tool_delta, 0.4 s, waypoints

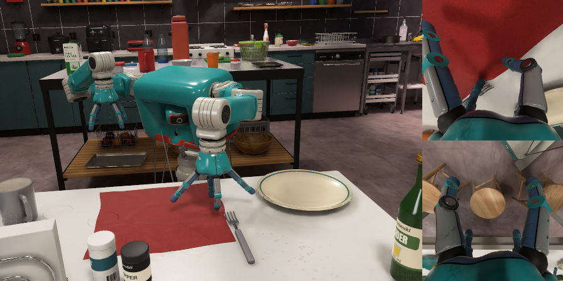R -376 324 1242, 0 100 0, 78 0 -62, 126, tips 0 -73 123, 72 0 123, 0 72 123, -72 0 123. L -5 401 779, 0 100 0, -18 -1 98, 47, tips 0 31 123, 96 0 108, 0 -30 123, -95 0 110. Camera 426, -1 31 95, 100 3 0

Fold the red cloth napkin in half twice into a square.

R500500500 L500500515500500500499t500500500i500500500m500500501r498500498
